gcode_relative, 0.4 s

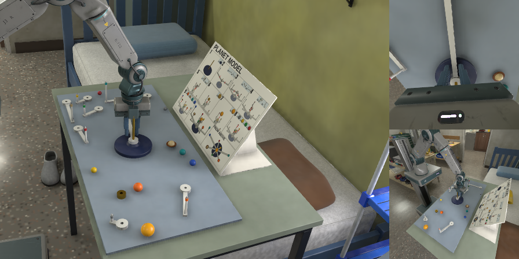R 568 32 45, -1 -1 -100, 100 -9 -1, 22. Base. Camera 327 -1138 865, 31 77 -56, 95 -31 9

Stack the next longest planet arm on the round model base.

G91 G1 X0.4 Y-0.1 Z12.7
